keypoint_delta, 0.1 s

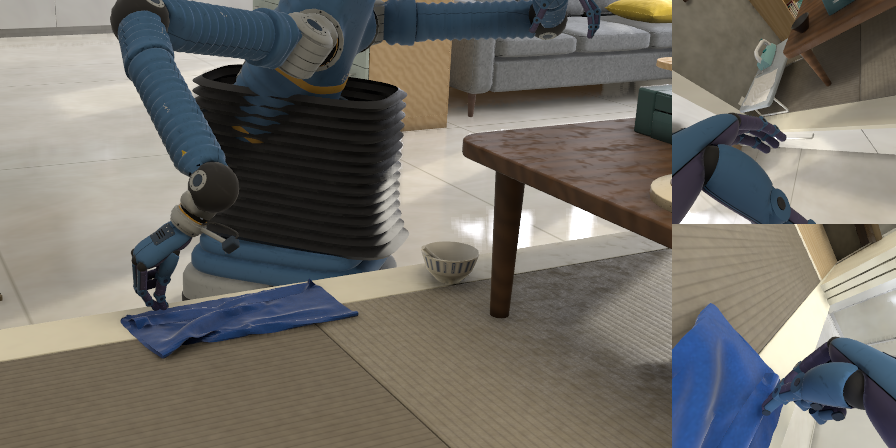R -295 706 1636, -8 97 25, -89 5 -45, 0, tips 17 35 143, 15 47 143, 6 35 75, -9 33 63. L 551 322 2448, 0 100 0, -94 0 33, 116, tips 15 27 139, 23 -111 142, 6 -111 142, -10 -112 137. Camera 749, 1 32 95, 100 -2 0

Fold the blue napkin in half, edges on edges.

R501501498499498503499498503t499499499i500498498m499500499r500500501 L500500500
